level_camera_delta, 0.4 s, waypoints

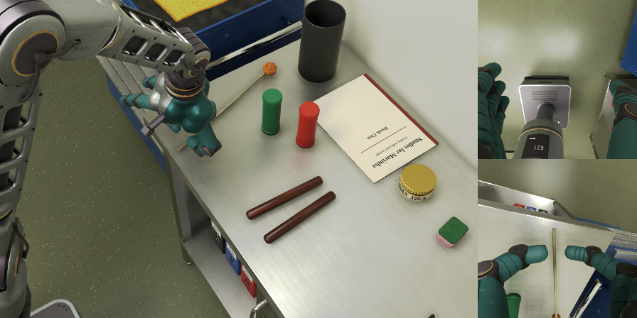R -142 1211 896, -10 98 15, -73 -18 66, 29, tips 0 -31 208, 37 164 206, 0 26 210, -37 164 207. L -885 1172 1013, 0 100 0, 84 0 54, 202, tips 0 120 232, 37 -117 234, 0 -117 234, -37 -117 234. Camera 1605, 0 83 56, 100 1 0

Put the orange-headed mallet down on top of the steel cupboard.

R475425485500500501498t500503499i500499500m500500500r500499500 L500500500500500500500
